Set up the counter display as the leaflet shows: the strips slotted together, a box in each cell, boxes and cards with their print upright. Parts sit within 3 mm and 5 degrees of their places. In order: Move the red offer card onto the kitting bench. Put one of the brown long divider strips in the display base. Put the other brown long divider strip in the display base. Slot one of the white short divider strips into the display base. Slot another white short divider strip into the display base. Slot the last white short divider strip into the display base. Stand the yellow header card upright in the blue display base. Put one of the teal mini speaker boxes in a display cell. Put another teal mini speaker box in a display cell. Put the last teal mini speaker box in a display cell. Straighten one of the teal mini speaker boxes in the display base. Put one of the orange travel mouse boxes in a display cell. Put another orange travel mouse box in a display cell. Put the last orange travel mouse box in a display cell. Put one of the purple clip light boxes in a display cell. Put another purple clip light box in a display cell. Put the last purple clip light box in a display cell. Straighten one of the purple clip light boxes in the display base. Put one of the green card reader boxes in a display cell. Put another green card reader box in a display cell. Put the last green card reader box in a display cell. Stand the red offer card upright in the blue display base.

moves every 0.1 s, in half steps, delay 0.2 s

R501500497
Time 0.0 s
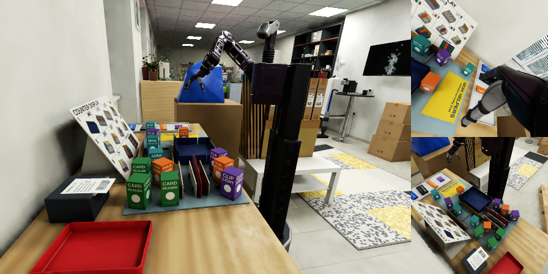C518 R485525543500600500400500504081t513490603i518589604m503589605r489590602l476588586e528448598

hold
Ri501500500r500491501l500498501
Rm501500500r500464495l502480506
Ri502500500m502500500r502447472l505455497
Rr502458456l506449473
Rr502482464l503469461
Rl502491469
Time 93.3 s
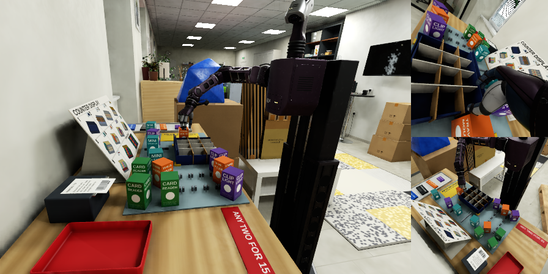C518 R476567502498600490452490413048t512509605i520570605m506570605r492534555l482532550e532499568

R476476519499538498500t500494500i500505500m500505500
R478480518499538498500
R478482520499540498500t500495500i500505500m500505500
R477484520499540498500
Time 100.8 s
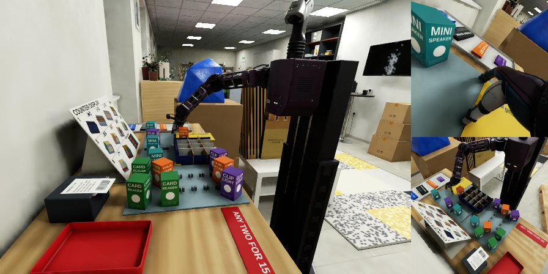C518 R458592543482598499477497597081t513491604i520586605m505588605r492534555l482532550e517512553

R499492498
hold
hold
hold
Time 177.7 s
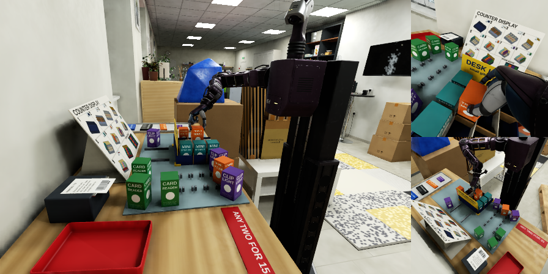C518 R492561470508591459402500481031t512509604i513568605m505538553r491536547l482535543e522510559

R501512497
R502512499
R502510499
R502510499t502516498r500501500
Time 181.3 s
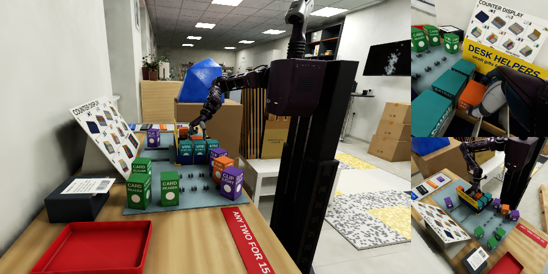C518 R492573470508591459402500481036t513506604i513572606m505537559r491535552l482533547e522516558

R495458513506486508500
R489470523509474513500t500499500r500500502l501500501
R488484530511468517500
R486494531511468517500i500501500
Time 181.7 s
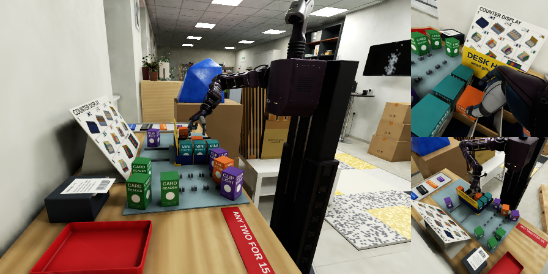C518 R491566472507592462403497474035t513506604i513572606m505536562r491535554l482533549e524511561

R486500531512468516500m500500501r500499501l500499501
R486502531513466518500t500499500i500501500
R486500531511466519500e516474514
R486500531511468517500t500499500i500501500e515476513
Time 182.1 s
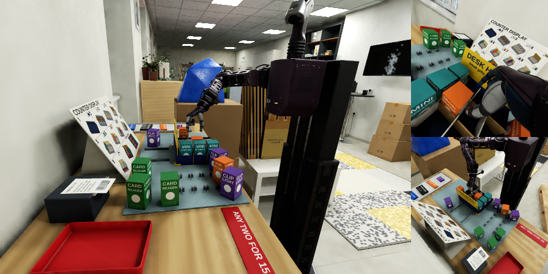C518 R488565480504596472413489451037t513506604i513573606m505536562r492534555l482533550e529507565

R486500531512468516500
R488500530513466518500t500499500i500501500
R488500530511466519500
R488500530511468517500t500499500i500501500
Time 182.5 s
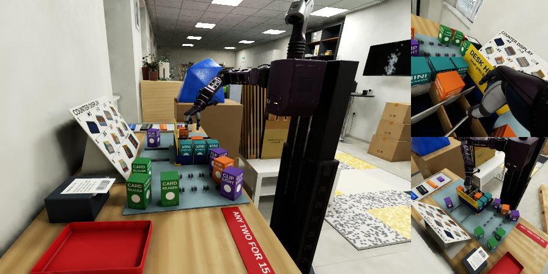C518 R484565488496598481432483428038t513505605i513574606m505536563r492534556l482532550e532502568

R486500531512468516500e511498508
R488500530513466518500t500499500i500501500
R490502529513466518500
R489502532513466518500t500499500i500501500
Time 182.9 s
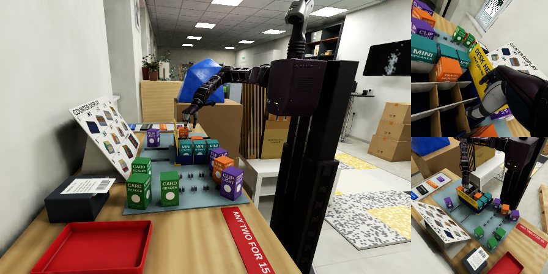C518 R481565494489598486450482415039t513504605i513575606m505536563r492534556l482532550e534501569

R489502532513466518500
R488500530513466518500t500499500i500501500
R486500531511466519500
R487500533511466517500t500499500i500501500
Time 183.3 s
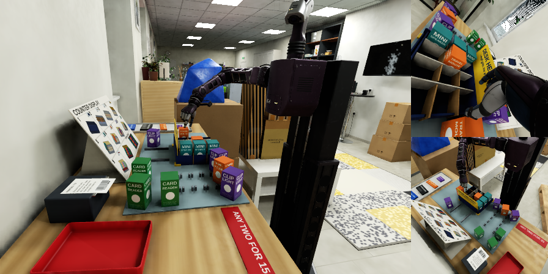C518 R478565501479597491475485404041t513503605i513576606m505536563r492534556l482532550e536502570

R489502532512466516500
R489502532513468518500t500499500i500501500
R488502530512470516500
R489500528510472515500
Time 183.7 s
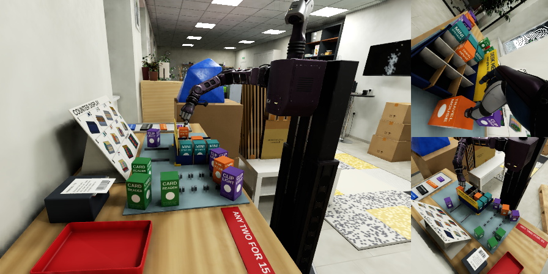C518 R475566509469595492501492400042t513502605i513577606m505536563r492534556l482532550e537503571

R492500520508478512500
R496500511506486508500
R499500503
hold
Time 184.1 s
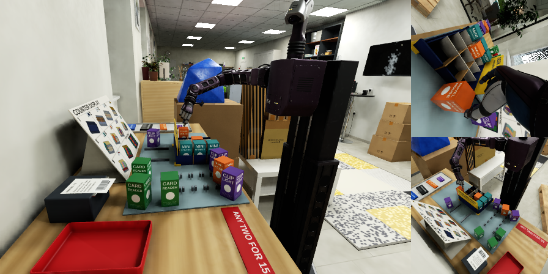C518 R472566514460591491520499402043t513501605i513577606m505536563r492534556l482532550e537504571

hold
R501514497
R501530497500502500500
R499534498
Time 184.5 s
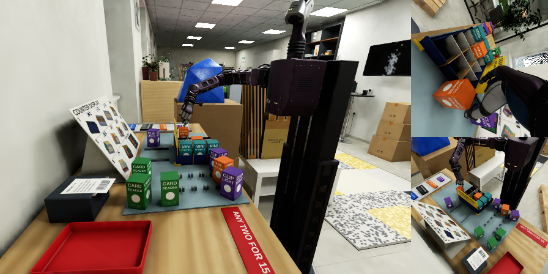C518 R472566514460591491521500402043t513501605i513577606m505536563r492534556l482532550e537504571

R500526500
R502516499
hold
hold
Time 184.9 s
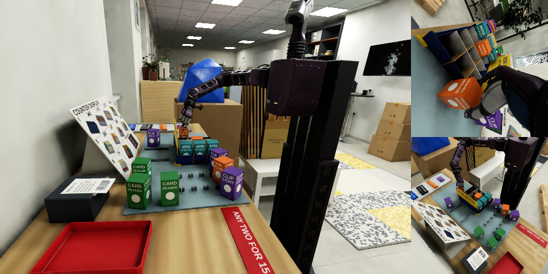C518 R472573514460591492520500402043t513501605i513577606m505536563r492534556l482532550e535506570

Rt500505500i500497500
hold
Ri500497500
Rt500504500i500497500
Ri500497500
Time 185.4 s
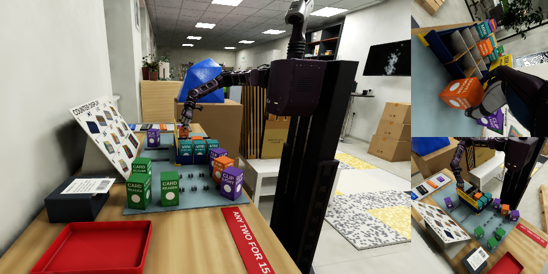C518 R472573514460591492520500402037t513506605i513574606m505536563r492534556l482532550e535506570

Rt500503500i500496500
Rt500503500
Rt500504500i500501500
Rt500501500i500499500
Rt501506500i501492500m500500498r500500499l500501499
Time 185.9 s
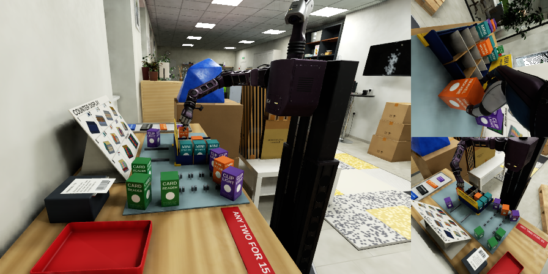C518 R472573514460591492520500402033t513509605i513571606m505536563r492534556l482532550e535506570

Rt501511499i501485499m500500497r500500497l501500498
Rt501514498i501484498l501500498
Rt501516498i501484498m500500497r500500497l501500498
R501496497l501500498
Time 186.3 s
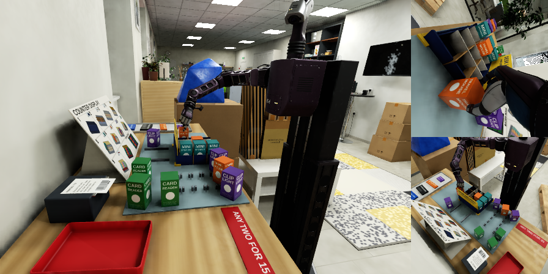C518 R472573514460591492520500402030t513510605i513570606m505537560r492534554l482533549e535506570

R501478497m500500497r500500498l501500498
R501456497r500500498l500500498
R504432498e512476510
R505416491m500500498r500500498l500500498e513474509
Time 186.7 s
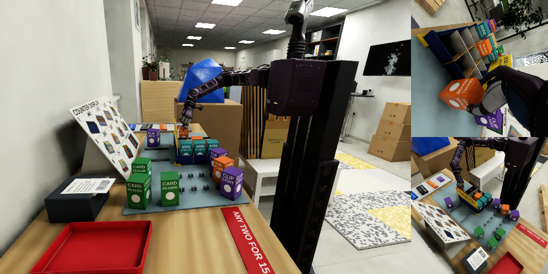C518 R472569514460591492520500402030t513510605i513569605m505537557r492533551l483533546e536505571

R507422463e502478499
R508440436e486480489
R510458412t500516498m500501498r500501499l500501499
R511470399
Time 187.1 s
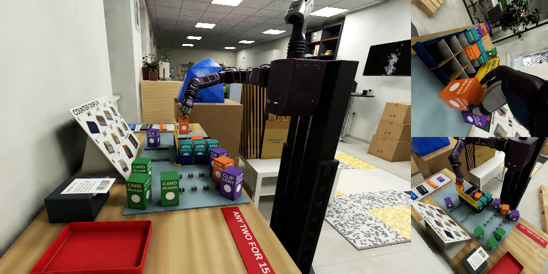C518 R473555510460591492520500402030t513510605i513569605m505537555r492533549l482533544e536500571

R513478395
R514478397e451476459
R514478397m500500499r500501499l500501499e447472450
R513480400e450470449
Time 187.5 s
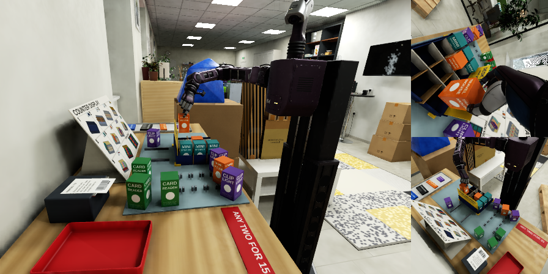C518 R475549489460591492520500402031t512510605i513569605m505538553r492534548l482534543e527496563

R513494413
R511512432
R507534461t501516498r499501499
R504550485
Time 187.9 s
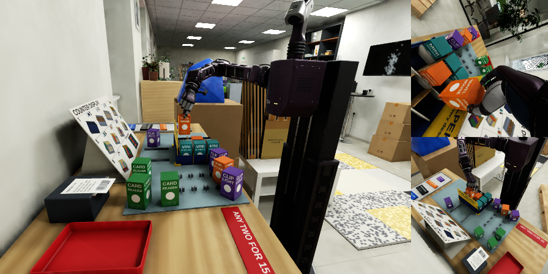C518 R478547469460591492520500402031t512510605i513569605m505538552r492535547l482535543e517491552

R503550496
R502538499
R502520499
hold
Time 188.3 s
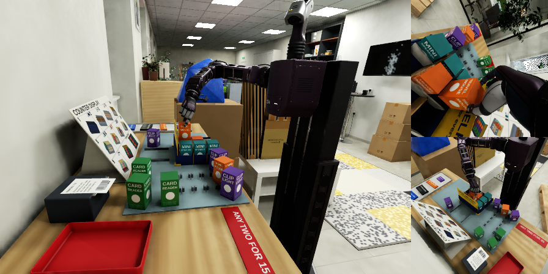C518 R478556467460591492519500402030t512510605i513569605m505538552r491536547l482535543e514496550

hold
hold
R504500498
R503502496502502499500
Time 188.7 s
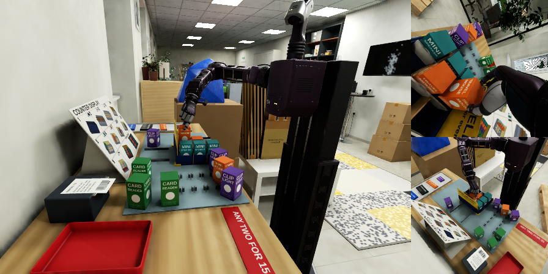C518 R478558467460591492520500402030t512510605i513569605m505538552r491536547l482535543e514496550

R503504496
R501506497
R502510499
R502512499
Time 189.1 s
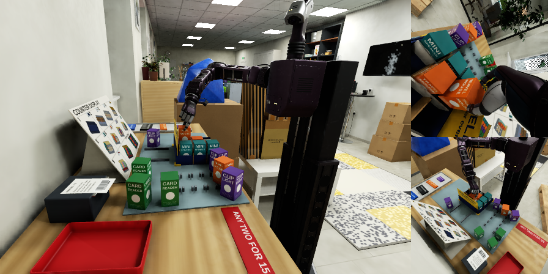C518 R478559467460592493519500402030t512510605i513569605m505538552r491536547l482535543e514496550

R504512498
R504510498
R503510501497500499500
R501510502
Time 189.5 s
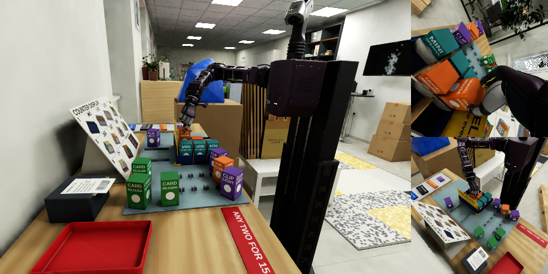C518 R478561467461592493519500402030t512510605i513569605m505538552r491536547l482535543e514498549

R501510502
R502510499498500501500
R502510499496500500500
R502510499e500500500
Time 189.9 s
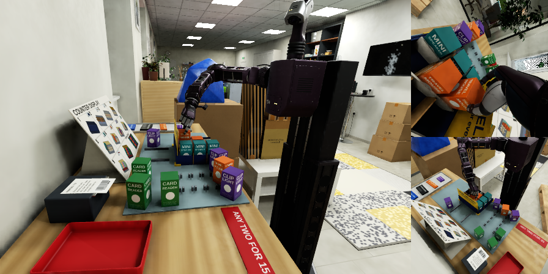C518 R478564467461592492519499402031t512510605i513569605m505538552r491536547l482535543e514499550

R503510501
R503510501498500501500
R503512501497500499500
R501510502497500499500
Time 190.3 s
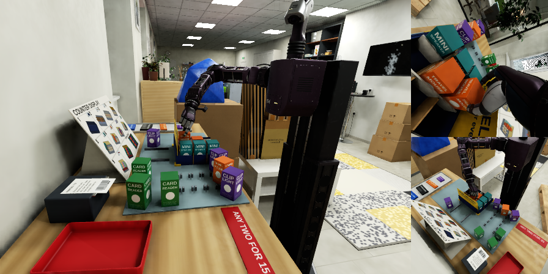C518 R478566468461592490519497402031t512510605i513569605m505538552r491536547l482535543e514500550

R500510500
R501510497
R503510496
R504510498
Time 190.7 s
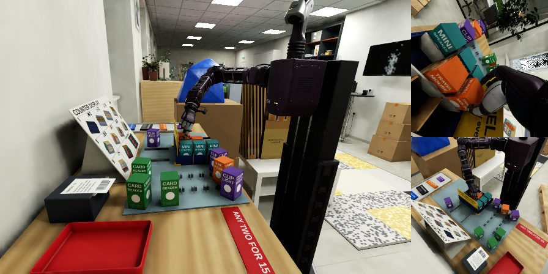C518 R477569468461592488519495402031t512510605i513569605m505538552r491536547l482535543e514502550

R504510498
R504510498
hold
hold
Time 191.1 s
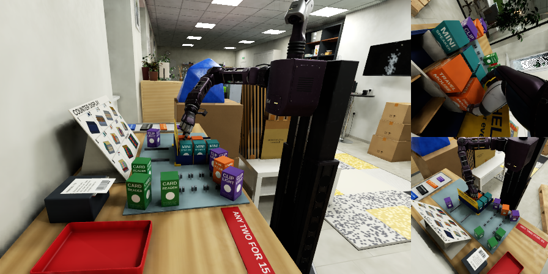C518 R478571468462592488519495402031t512510605i513569605m505538552r491536547l482535543e514503550

Ri501486498
Rt501507500i501493500
R502500499t500499500i500501500
Rt500498500i500502500
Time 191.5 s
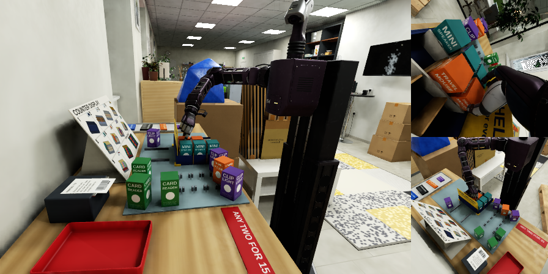C518 R478572468462592488519495402031t512510605i512569605m505538552r491536547l482535543e514503549

R502498499
hold
hold
hold
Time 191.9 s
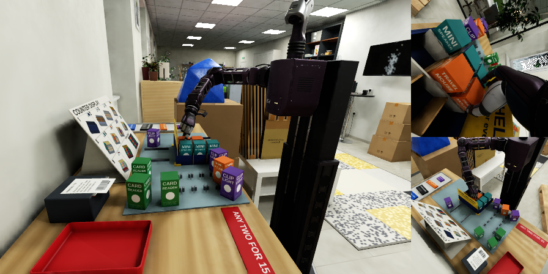C518 R478572468461592488519495402034t513508605i513571605m505538552r491536547l482535543e514503550

hold
R501486497
R503466496t500499500i500501500
R515460477502494495500
R537466448507486488500t500498500m500499503r500500501l500500501
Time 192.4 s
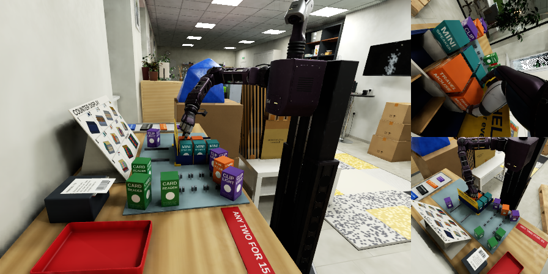C518 R477569468461592488519495402034t513508605i513572605m505538552r491536547l482535543e514502550

R552482423513480480500i500501500m500500505r500499503l500499503
R557492412515478477500t500498500i500502500m500500506r500498506l501498505e456484419
R561500410514476475500m500500505l500499503e458494414
R561502412514474475500t500498500m500500504r500500503e462506409
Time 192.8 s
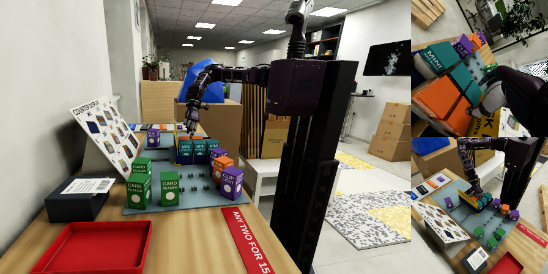C518 R489564452477597492533500406037t512506605i513573605m505537558r491534551l482533546e507498539

R561502412514476475500t500498500i500501500m500500503r500501503l500500501e468508404
R563504411514476475500t500498500i500502500m500500502r500500502e475514399
R562502409513476476500t500498500i500502500l501500501e482520395
R561502410513476476500t500498500i500502500r500500501l501500501e490524389
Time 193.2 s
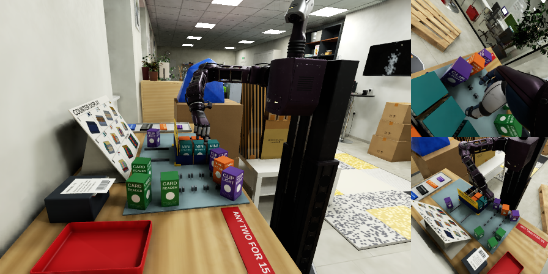C518 R502565434496600501550503413040t512504605i513575605m505537562r491534554l482533548e500500518

R560504413514476478500t500498500i500502500r500500501l500500501e499528389
R556502419512478479500l500500501e507530392
R547502432509482482500l500500501e512524407
R534502452507488488500
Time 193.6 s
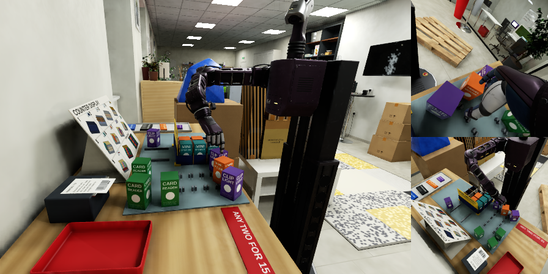C518 R515566417512599511564501423043t512501605i513577605m505537562r491534555l482533549e500505494

R521500474504494494500l501500501
R509500491501498497500
hold
hold
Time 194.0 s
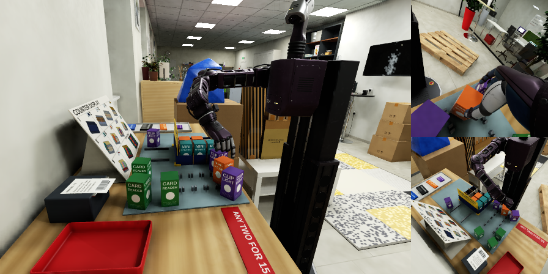C518 R518566412516598514567500426043t512501605i513577605m505537562r491534556l482533550e502508485

hold
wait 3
R502502499
hold
R502500499
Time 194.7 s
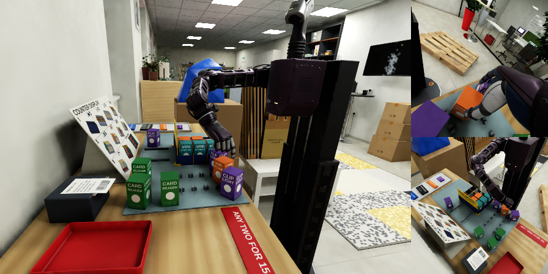C518 R518566412516598514567500426043t512501605i513577605m505537562r491534556l482533550e502508485

hold
R502502499
R503516501
R503530501
R502534499
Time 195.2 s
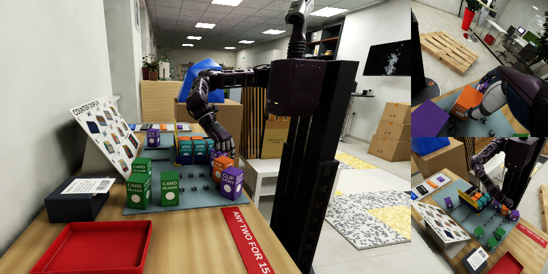C518 R518568412516598514567500426043t512501605i513577605m505537562r491534556l482533550e502509485

R502528499
R502514499
hold
hold
